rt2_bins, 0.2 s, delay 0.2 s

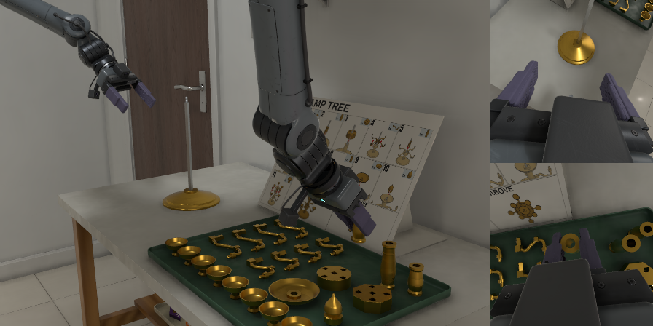R 335 -515 92, 66 -12 -74, -17 -99 0, 25. L 362 238 239, 16 -75 -64, -98 -21 0, 94. Base. Camera -458 -1063 450, 66 71 -25, 73 -69 -2

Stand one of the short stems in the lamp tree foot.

0 129 151 142 128 128 138 255 128 128 128 128 128 128 0 128 128 128
